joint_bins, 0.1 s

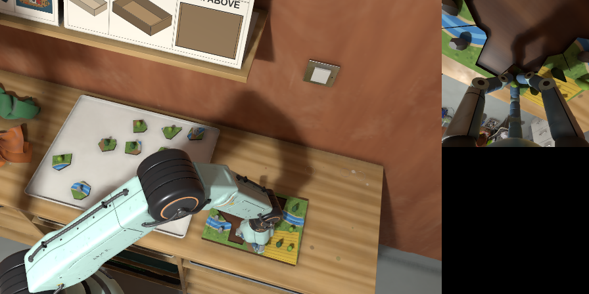R joints 52 48 97 6 33 28, 323 -419 39, 0 1 -100, 9 -100 0, 9, tips 0 -13 146, 10 5 146, -12 6 146. Torso joints 321. Base. Camera -83 -381 1200, 51 10 -85, 27 -96 4

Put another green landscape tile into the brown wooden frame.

128 128 128 128 128 128 11 128 126 130 130 130 131 125 130 130 128 128 128 128
